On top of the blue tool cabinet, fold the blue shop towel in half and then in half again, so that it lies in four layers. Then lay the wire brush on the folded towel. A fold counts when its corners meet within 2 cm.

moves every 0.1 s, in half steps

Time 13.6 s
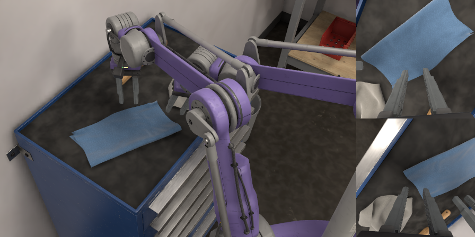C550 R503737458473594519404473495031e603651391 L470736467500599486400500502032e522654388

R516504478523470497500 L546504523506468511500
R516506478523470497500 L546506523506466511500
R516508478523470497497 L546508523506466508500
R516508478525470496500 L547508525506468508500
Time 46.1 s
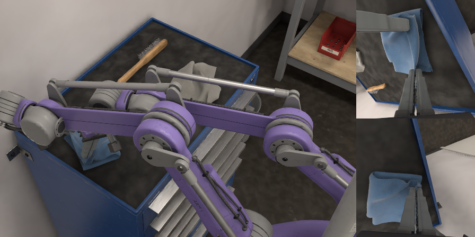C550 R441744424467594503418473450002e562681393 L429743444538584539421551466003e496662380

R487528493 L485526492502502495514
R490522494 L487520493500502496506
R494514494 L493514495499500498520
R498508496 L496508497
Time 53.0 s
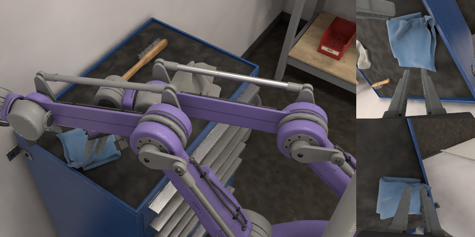C550 R447736419469595503417474450018e567673390 L425735442540583539422554467023e494662379

hold
R503500505503500501496
R510502531504502500500 L498504496496502505500
R516504560509504500492 L498506492491502509504
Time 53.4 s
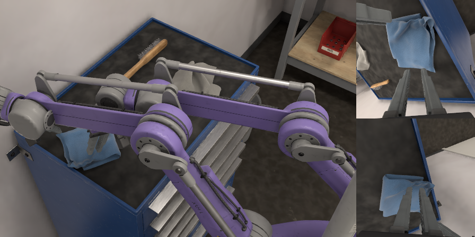C550 R448736423469595505417476450009e568673391 L425736441539584537421551466023e495662379

R525506586511504499500 L497508490487504514500
R531510597512506498500 L498510488483504518500
R530516595516508496500 L499516485480504522500
R525524586519506492491 L497522481476506524500
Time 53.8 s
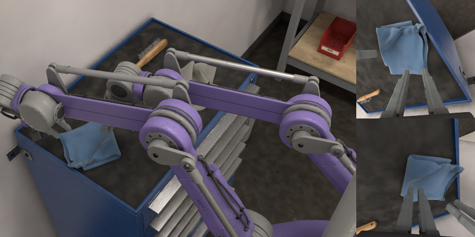C550 R455739443472595516414483452002e570673395 L425738438527593525414535463027e499660379

R522530575518506488500 L494526480475506525500
R518532563516506487500 L494528480475506525500
R516526551515506490500 L496524484477504521500
R511520537511504492500 L498516488483504516500
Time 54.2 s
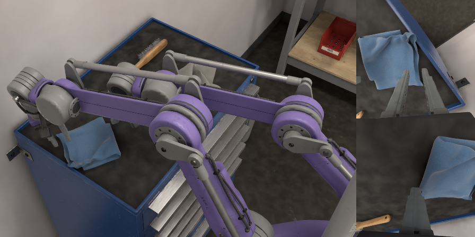C550 R459745456480594528412495454000e567677398 L424744435512599508408514462027e504658380

R506510520 L498508492491502509500
R503504505 L498504496
L500502500498500501500
L500500500
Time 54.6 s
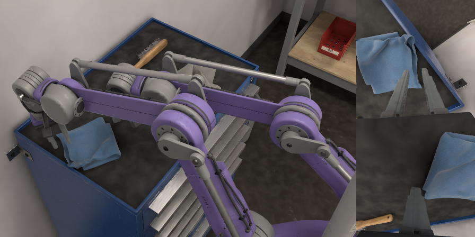C550 R459746457482594529411497454000e566678399 L423745434509599505408510463027e505657380

hold
R497502499 L500502500500500500494
R496514497 L496520502
R496526497 L494536501
R495526498 L494534501
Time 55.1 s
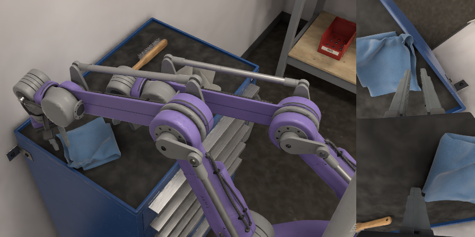C550 R459749457482594529411497454000e566679399 L423748434509600505408510463021e503658381

R495518498 L497524499500500500493
R496510497 L503514501
R496506497 L505506502500500500495
L506500503
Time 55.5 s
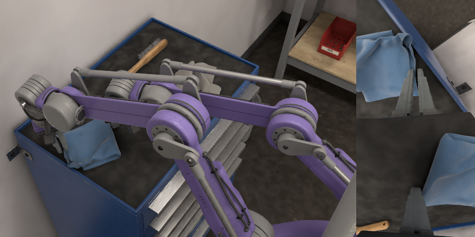C550 R458751456482594529411497454000e565680399 L423752434509600505408510463008e502659382

L506500503500500500493
R497500499 L506500503
L506500503
hold
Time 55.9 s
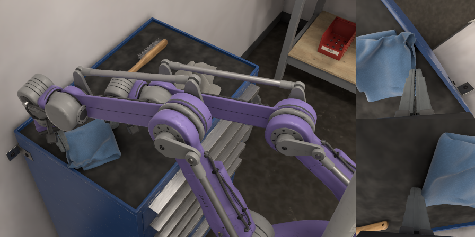C550 R457752456482594529411497454000e564681399 L424752435509600505408510463002e503658382

L503498501
L502488499503498496500
L504478500505498493500
L509468500508496489500
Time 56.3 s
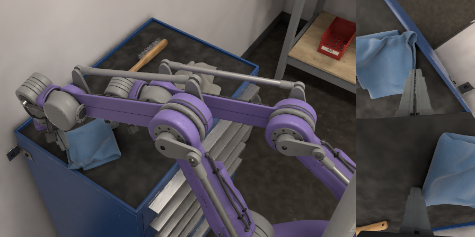C550 R457752456482594529411497454000e564680399 L425750435510599506408512462002e503658381

L515466503510492485500
L521482505509490484500
L523502506506492486500
L518506504504496491500
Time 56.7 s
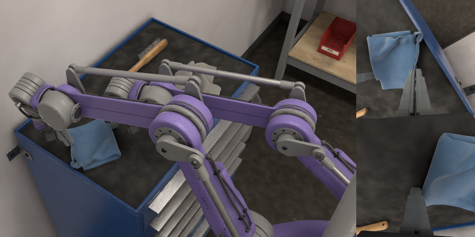C550 R457752456482594529411497454000e564680399 L429746436521597513413524458002e503658380

hold
hold
hold
L498504501504498491500
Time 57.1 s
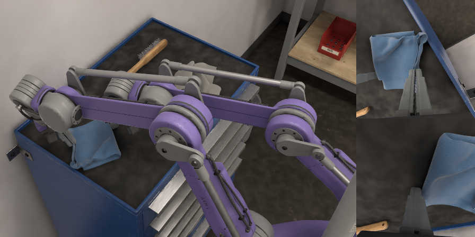C550 R457752456482594529411497454000e564680399 L430746436522596514413526458002e504657380

L500508500508500482500
L500510500512500476500
L500510500513500473500
L501510502513500473500
